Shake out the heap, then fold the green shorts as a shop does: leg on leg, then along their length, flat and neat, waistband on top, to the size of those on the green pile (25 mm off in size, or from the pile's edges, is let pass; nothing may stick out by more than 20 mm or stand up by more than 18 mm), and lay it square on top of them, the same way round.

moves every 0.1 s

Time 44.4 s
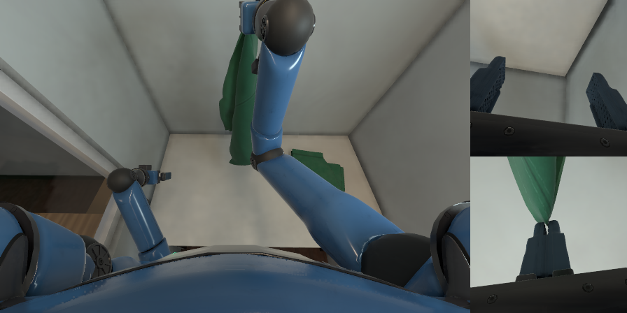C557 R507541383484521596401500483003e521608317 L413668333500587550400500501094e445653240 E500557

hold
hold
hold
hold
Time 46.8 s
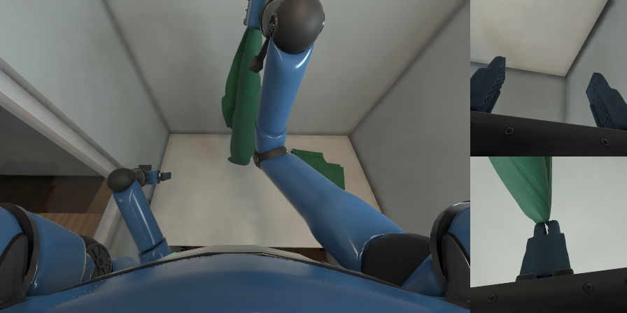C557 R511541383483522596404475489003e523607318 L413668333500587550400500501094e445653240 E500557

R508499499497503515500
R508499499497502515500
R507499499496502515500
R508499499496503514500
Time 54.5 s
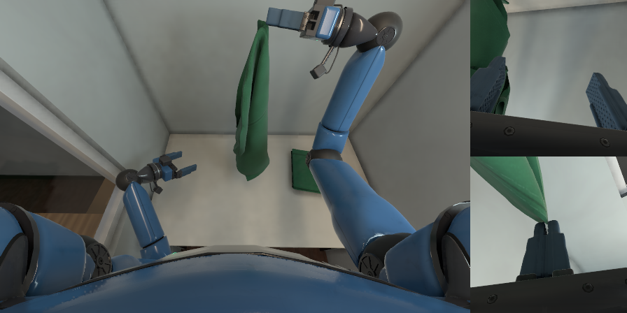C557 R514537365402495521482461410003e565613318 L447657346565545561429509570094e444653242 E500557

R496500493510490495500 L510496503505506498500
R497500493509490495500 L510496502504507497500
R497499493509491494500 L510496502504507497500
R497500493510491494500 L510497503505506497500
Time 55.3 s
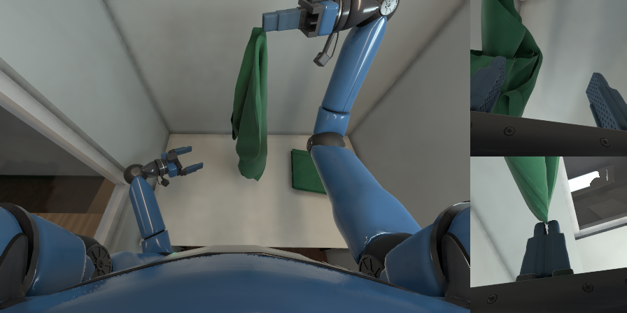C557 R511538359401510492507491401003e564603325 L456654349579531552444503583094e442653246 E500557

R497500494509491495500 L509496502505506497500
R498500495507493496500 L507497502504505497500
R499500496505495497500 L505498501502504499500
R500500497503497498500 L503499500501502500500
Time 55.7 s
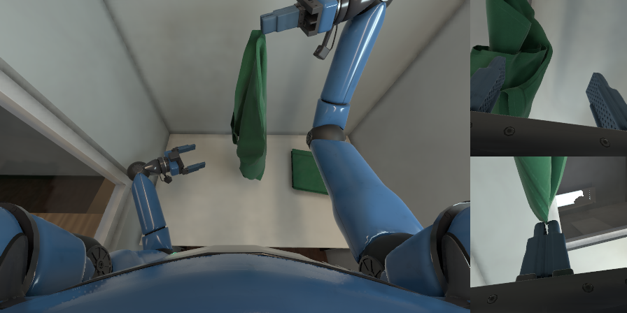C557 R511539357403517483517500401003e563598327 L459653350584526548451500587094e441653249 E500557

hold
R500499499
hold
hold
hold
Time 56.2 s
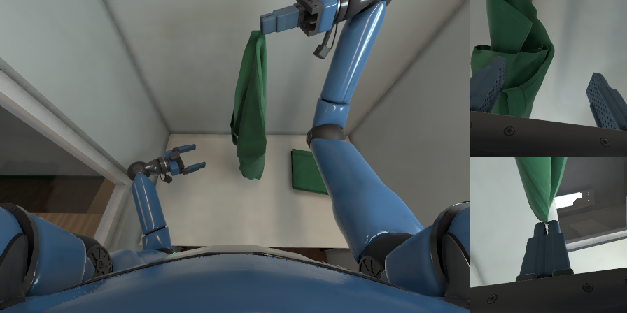C557 R511539357403518483517500401003e562598327 L459653350584526548451500587094e441653249 E500557

hold
hold
hold
hold
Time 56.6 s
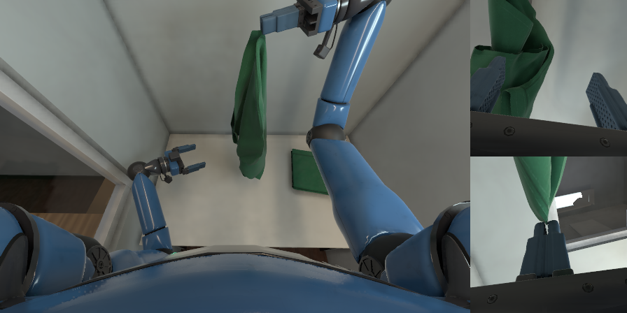C557 R511539357403518483517500401003e562598327 L459653350584526548450500587094e441653249 E500557

hold
hold
hold
hold
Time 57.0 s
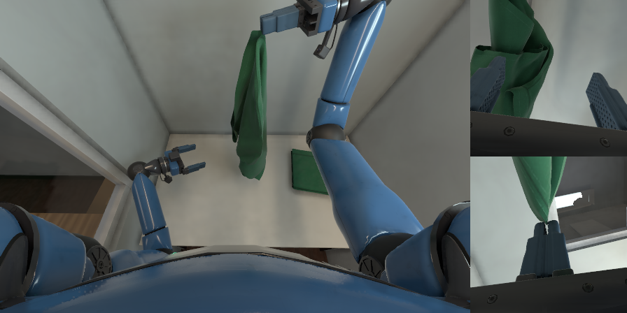C557 R511539357403518483517500401003e562598327 L459653350584526548450500587094e441653249 E500557

hold
hold
hold
hold
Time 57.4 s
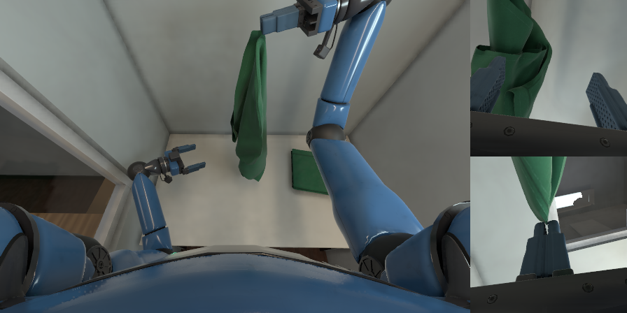C557 R511539357403518483517500401003e562598327 L459653350584526548450500587094e441653249 E500557

hold
hold
hold
hold
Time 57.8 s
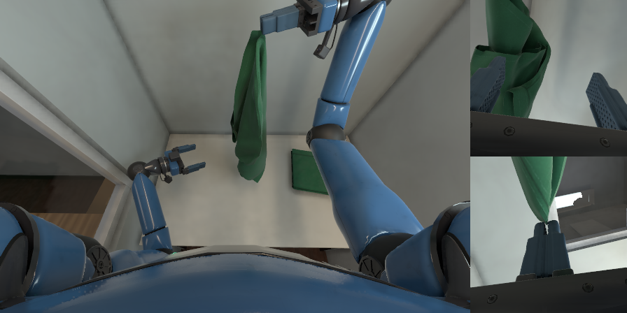C557 R511539357403518483517500401003e562598327 L459653350584526548450500587094e441653249 E500557

hold
hold
hold
hold
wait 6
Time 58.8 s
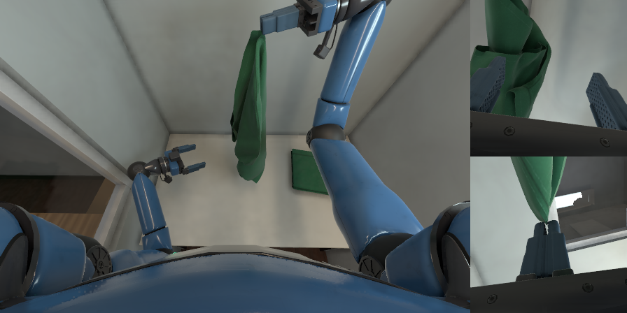C557 R511539357403518483517500401003e562598327 L459653350584526548450500587094e441653249 E500557

hold
hold
hold
hold
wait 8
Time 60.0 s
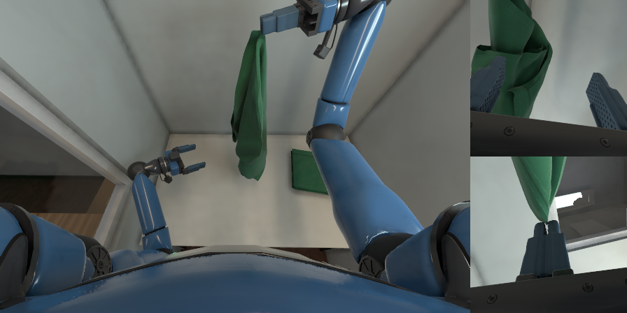C557 R511539357403518483517500401003e562598327 L459653350584526548450500587094e441653249 E500557

hold
hold
hold
hold
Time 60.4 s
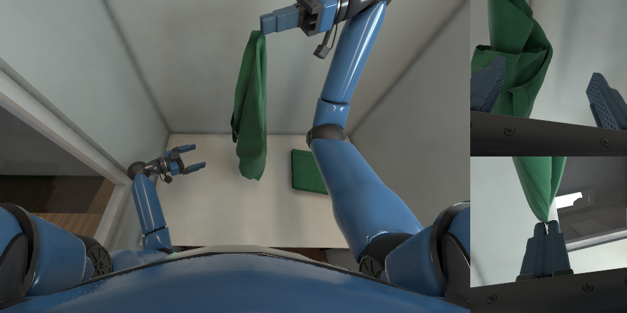C557 R511539357403518483517500401003e562598327 L459653350584526548450500587094e441653249 E500557

hold
hold
hold
hold
hold
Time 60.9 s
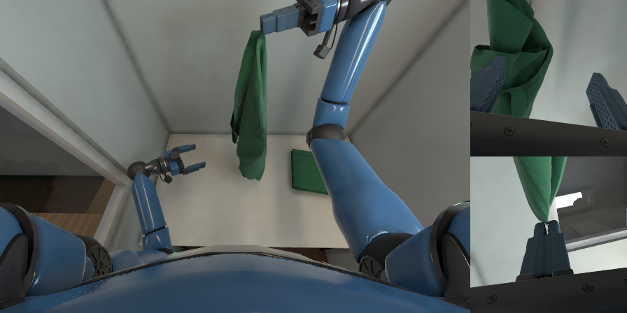C557 R511539357403518483517500401003e562598327 L459653350584526548450500587094e441653249 E500557

hold
hold
hold
hold
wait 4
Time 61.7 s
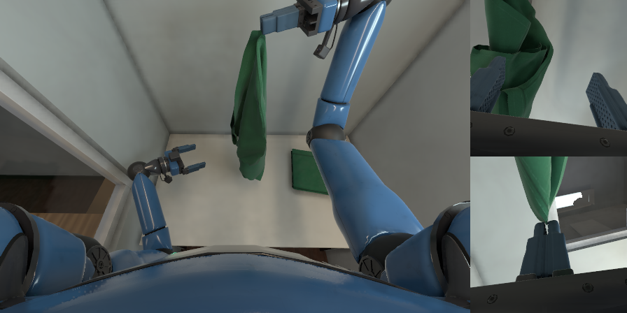C557 R511539357403518483517500401003e562598327 L459653350584526548450500587094e441653249 E500557

L502496497501497499497
L504492494501493498490
L507488491502489498500
L510484489503486498484
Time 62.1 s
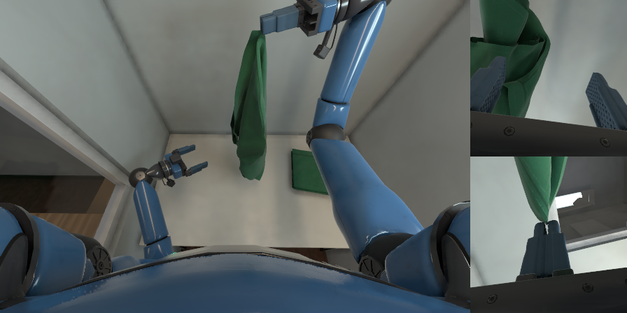C557 R511539357403518483517500401003e562598327 L462650347577523559440500580086e444653241 E500557

L513482489503484497500
L515483491503484497493
L516484492503485497500
L516484493502485497493
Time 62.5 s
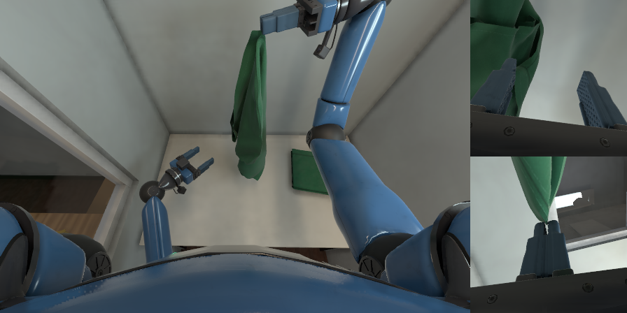C557 R511539357403518483517500401003e562598327 L468642343562518577422500563065e448651224 E500557

L517484493502484497500
L517484493503485498495
L515487495503488499500
L513490497502491499500
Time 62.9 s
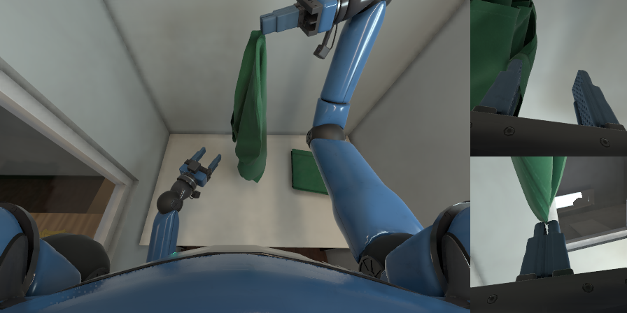C557 R511539357403518483517500401003e562598327 L476636341545514588411500545060e440647213 E500557

R500499500 L513492498501492499500
L514492499501493499495
L515492500502493500500
L515493500501493500500
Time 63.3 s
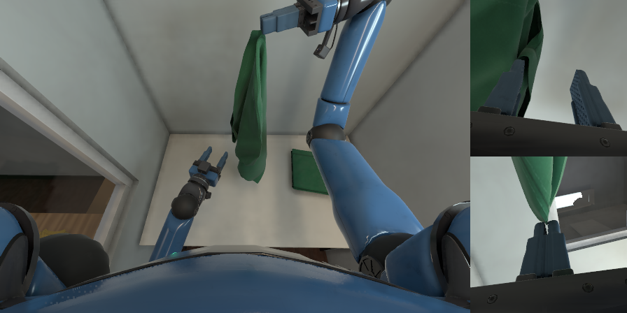C557 R511539357403518483517500401003e562598327 L482633340535511593406499535055e431647215 E500557

L516492500501493499500
L515492500501493499497
L516492500501492500507
L517492500502492500500
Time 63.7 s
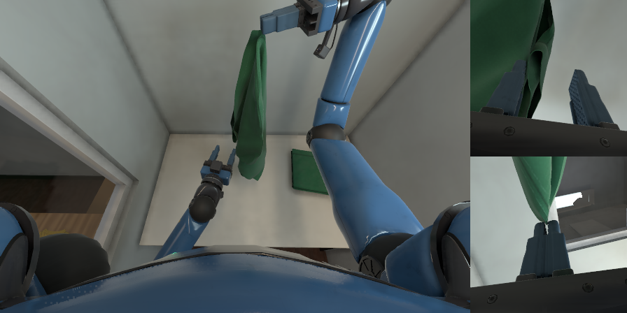C557 R511539357403518483517500401003e562598327 L490629341524509597403500525052e428650224 E500557

L512494500502495499500
L504497500
hold
hold
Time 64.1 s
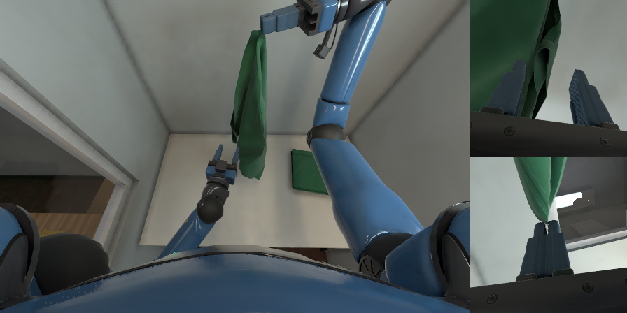C557 R511539357403518483517500401003e562598327 L492628341522508597402500522052e428650228 E500557

hold
hold
hold
hold
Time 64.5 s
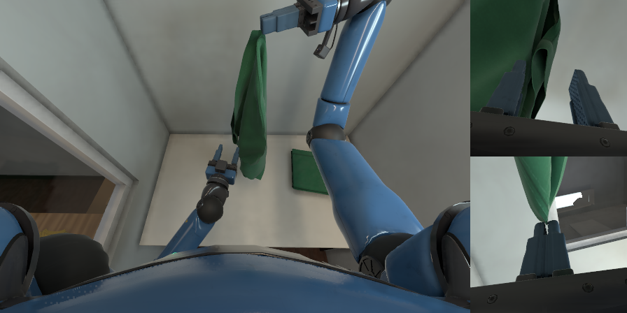C557 R511539357403518483517500401003e562598327 L492628341522508597402500522052e428650228 E500557

hold
hold
hold
hold
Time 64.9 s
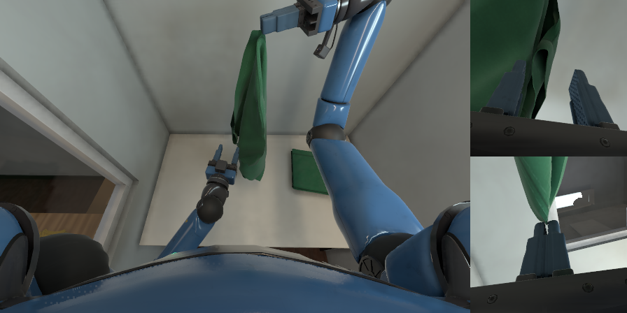C557 R511539357403518483517500401003e562598327 L492628341522508597402500522052e428650228 E500557

hold
hold
hold
hold
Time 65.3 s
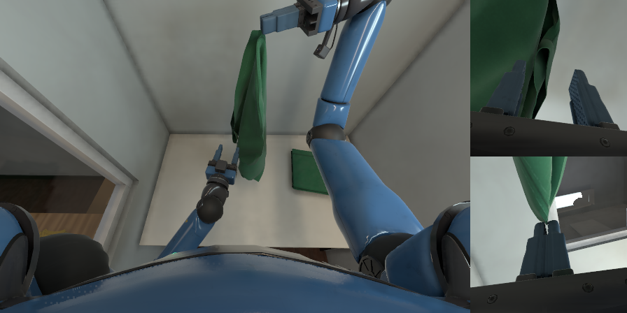C557 R511539357403518483517500401003e562598327 L492628341522508597402500522052e428650228 E500557

hold
hold
hold
hold
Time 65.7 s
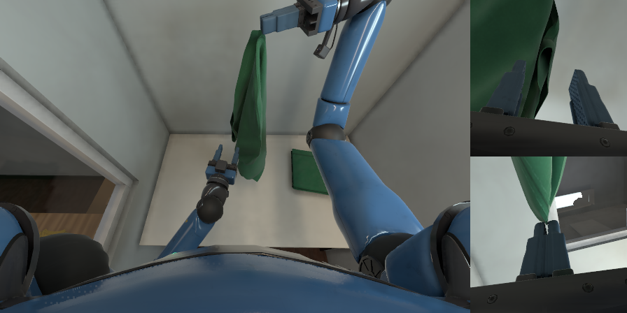C557 R511539357403518483517500401003e562598327 L492628341522508597402500522052e428650228 E500557

hold
hold
hold
hold
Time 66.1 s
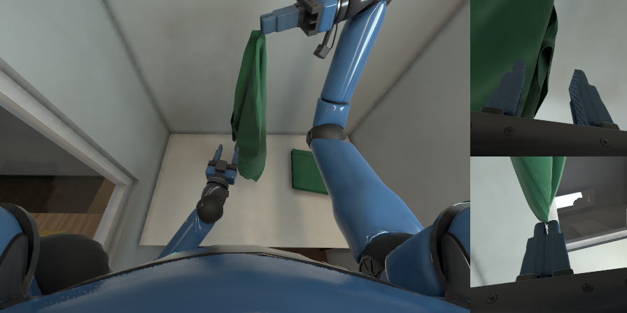C557 R511539357403518483517500401003e562598327 L492628341522508597402500522052e428650228 E500557

hold
hold
hold
hold
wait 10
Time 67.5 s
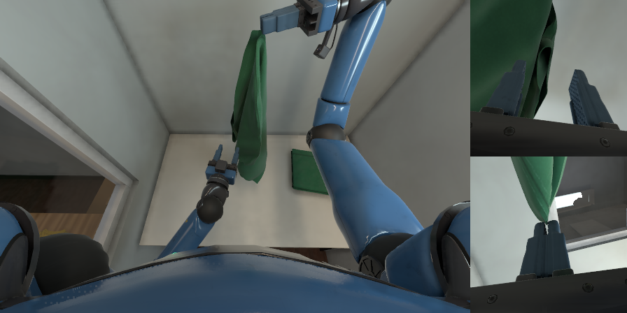C557 R511539357403518483517500401003e562598327 L492628341522508597402500522052e428650228 E500557

hold
hold
hold
hold
hold
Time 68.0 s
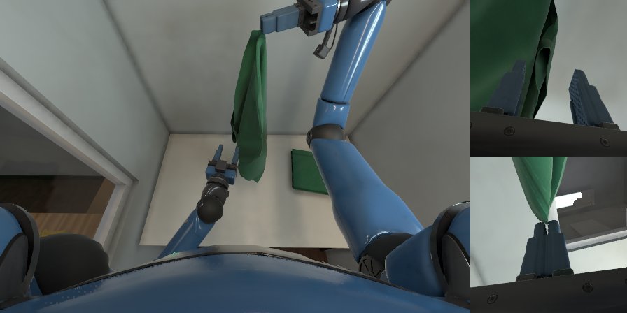C557 R511539357403518483517500401003e562598327 L492628341522508597402500522052e428650228 E500557

hold
hold
hold
hold
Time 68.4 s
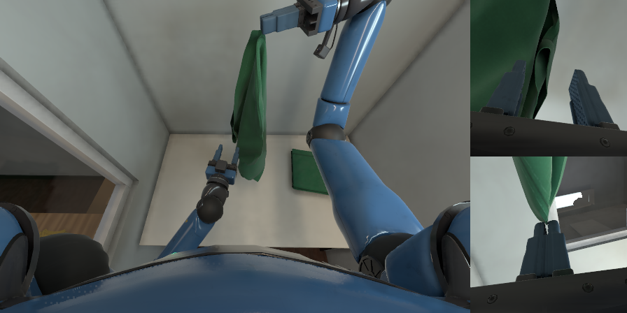C557 R511539357403518483517500401003e562598327 L492628341522508597402500522052e428650228 E500557

hold
hold
hold
hold
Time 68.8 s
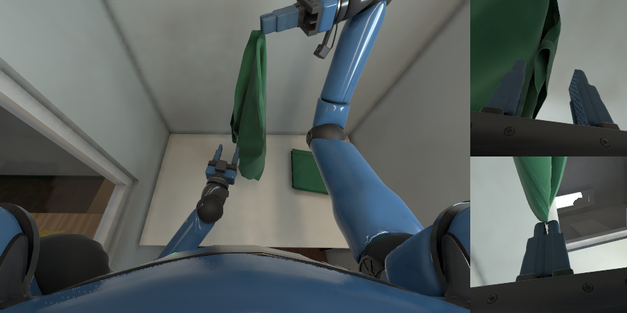C557 R511539357403518483517500401003e562598327 L492628341522508597402500522052e428650228 E500557

hold
hold
hold
hold
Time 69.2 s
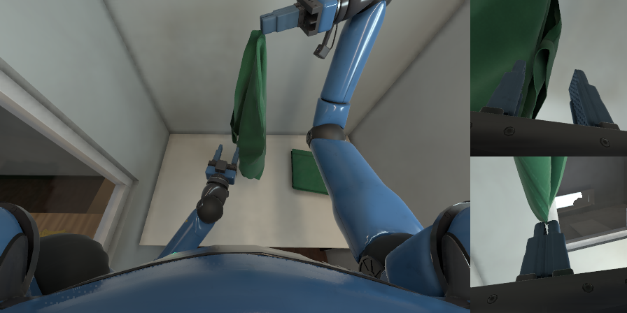C557 R511539357403518483517500401003e562598327 L492628341522508597402500522052e428650228 E500557

hold
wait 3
L500500500
L501500504
L502500509
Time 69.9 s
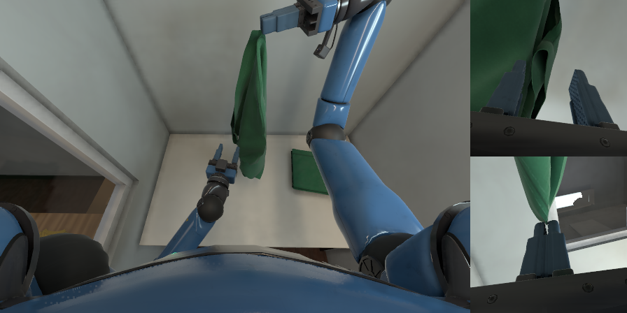C557 R511539357403518483517500401003e562598327 L492628342522508597402500522052e429651229 E500557

L504500513
L506500517500499501500
L506501519
L506501519499500500500
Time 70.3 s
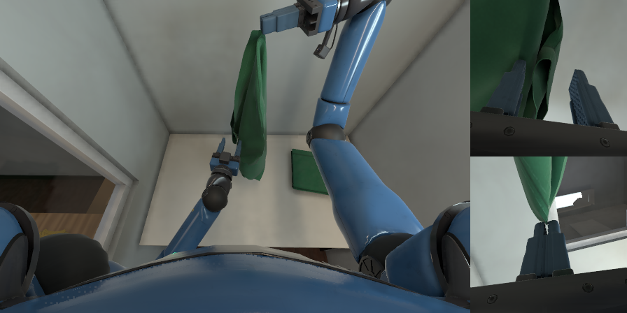C557 R511539357403518483517500401003e562598327 L494629350521509597402500521052e435652234 E500557

L506501518
L505500517
L504500514
L503500510
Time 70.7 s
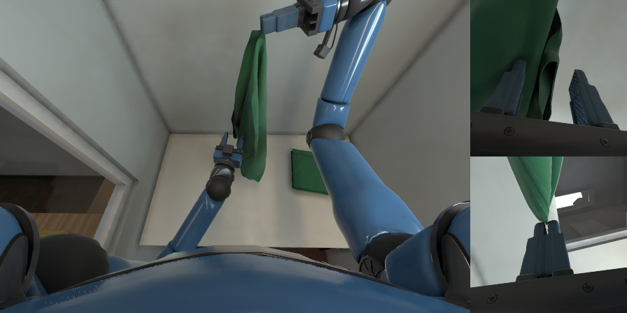C557 R511539357403518483517500401003e562598327 L497629357521509597402500521052e440653240 E500557

hold
L500500501
L500500499500500500474
L500499499
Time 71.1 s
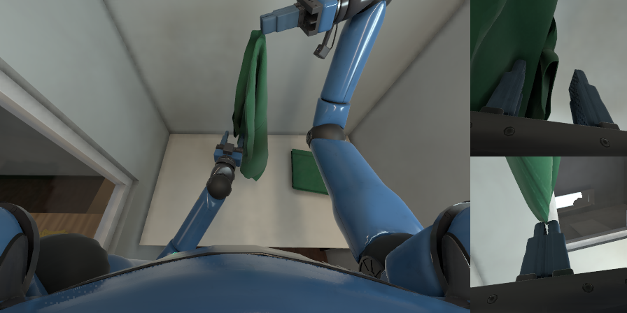C557 R511539357403518483517500401003e562598327 L497629358521509597402500521052e441653241 E500557

hold
hold
hold
hold
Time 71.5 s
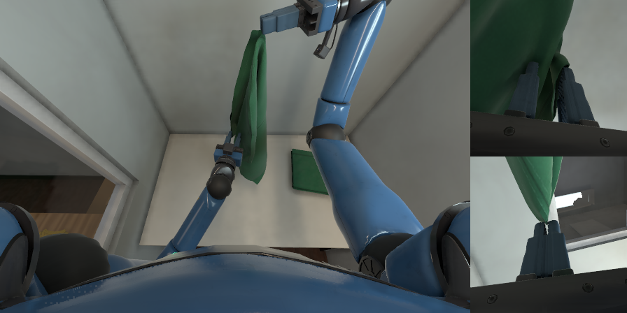C557 R511539357403518483517500401003e562598327 L497629358521509597402500521026e441653241 E500557

hold
hold
L500500499500500500474
hold
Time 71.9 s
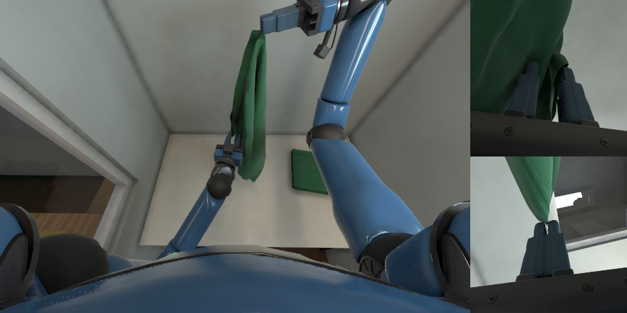C557 R511539357403518483517500401003e562598327 L497629358521509597402500521026e441653241 E500557

hold
hold
hold
hold
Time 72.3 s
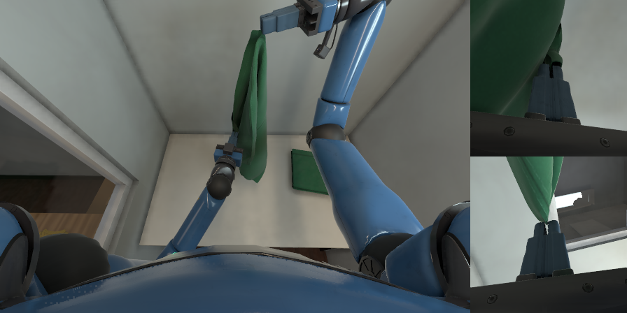C557 R511539357403518483517500401003e562598327 L497629358521509597402500521002e441653241 E500557

hold
hold
hold
hold
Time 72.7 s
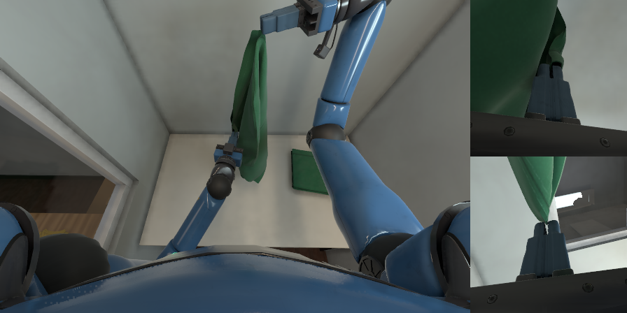C557 R511539357403518483517500401003e562598327 L497629358521509597402500521002e441653241 E500557

hold
hold
hold
hold
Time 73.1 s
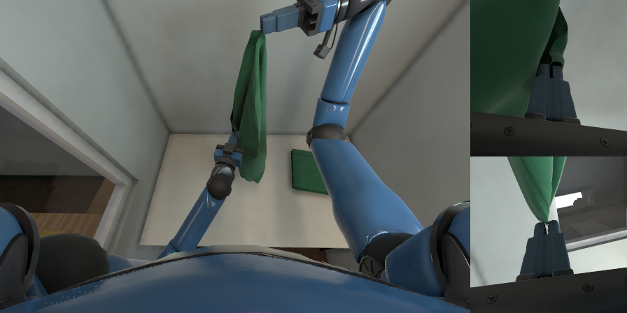C557 R511539357403518483517500401003e562598327 L497629358521509597402500521002e441653241 E500557

hold
hold
hold
hold
hold
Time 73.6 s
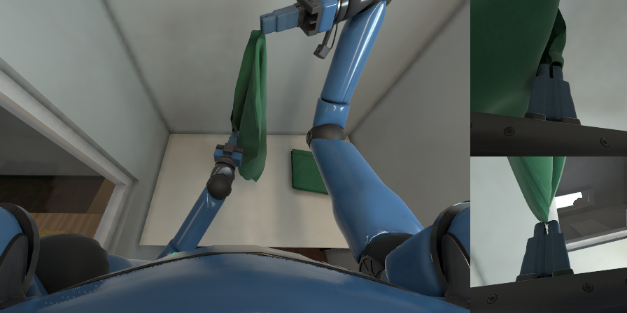C557 R511539357403518483517500401003e562598327 L497629358521509597402500521002e441653241 E500557

hold
hold
hold
hold
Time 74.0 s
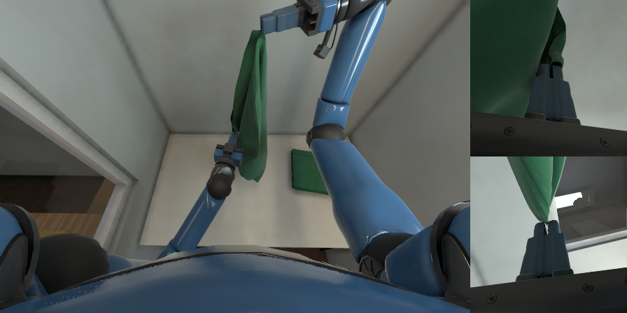C557 R511539357403518483517500401003e562598327 L497629358521509597402500521002e441653241 E500557

hold
hold
hold
hold
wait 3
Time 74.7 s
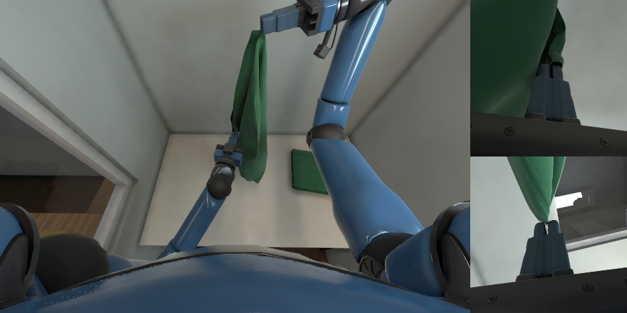C557 R511539357403518483517500401003e562598327 L497629358521509597402500521002e441653241 E500557

hold
hold
hold
hold
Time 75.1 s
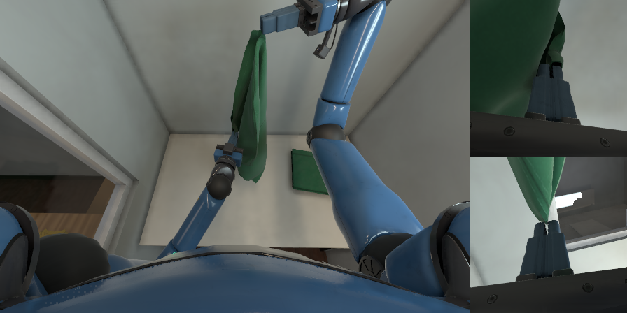C557 R511539357403518483517500401003e562598327 L497629358521509597402500521002e441653241 E500557

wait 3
L499499500500500500540
L500499500500500500540
L500499499500500500540
L500500499500500500540
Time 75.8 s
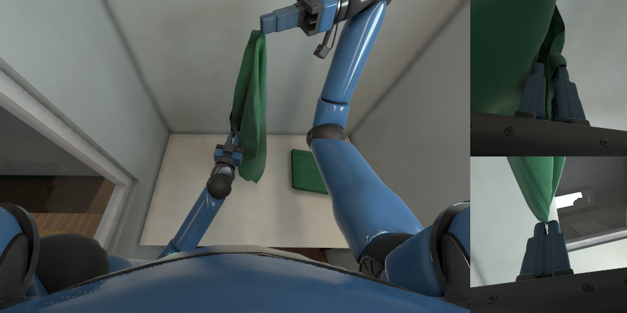C557 R511539357403518483517500401003e562598327 L497629358521509597402500521021e441653241 E500557

hold
hold
hold
hold
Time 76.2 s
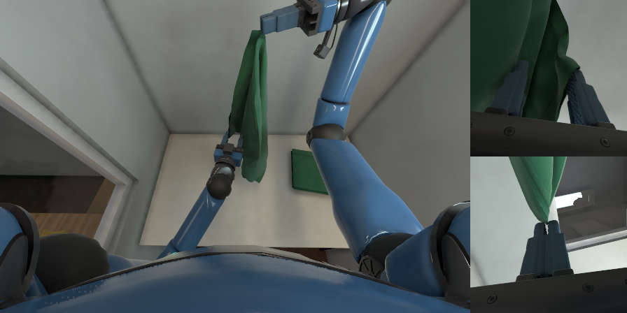C557 R511539357403518483517500401003e562598327 L497629358521509597402500521047e441653241 E500557

L500499500500500500512
hold
L501500499500503500500
L502500499500508500500
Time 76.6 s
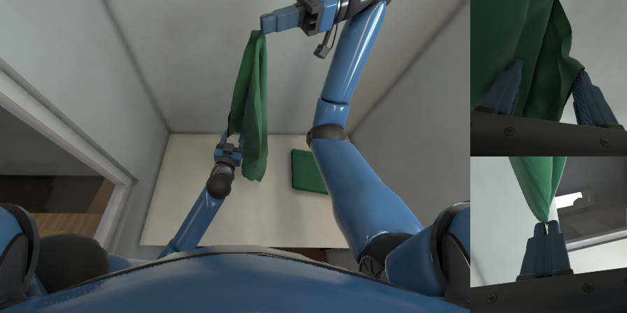C557 R511539357403518483517500401003e562598327 L497629358523509597403500523059e440653241 E500557

L501500499500511500500
L500500499500511500500
L499500499501511500500
L499500500501511500500
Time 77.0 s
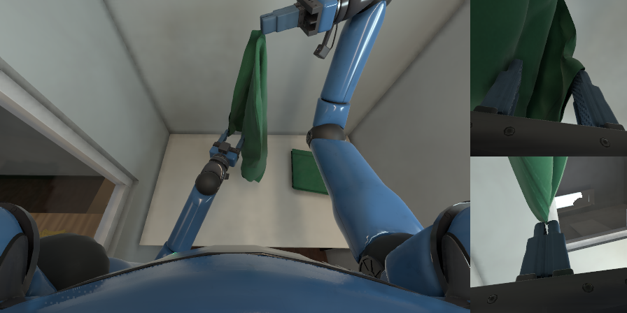C557 R511539357403518483517500401003e562598327 L498629358537509592407500537059e440653238 E500557

L499500501500511500500
L498500501500511500500
L498500500500510500500
L498499500500508500500
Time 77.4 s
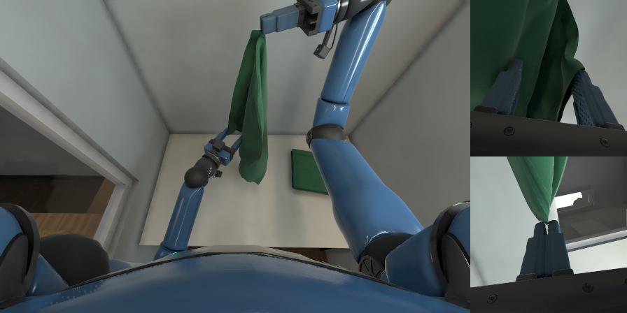C557 R511539357403518483517500401003e562598327 L496629358553509584415500553059e441653238 E500557

L499499500500505500500
hold
L500500499
hold
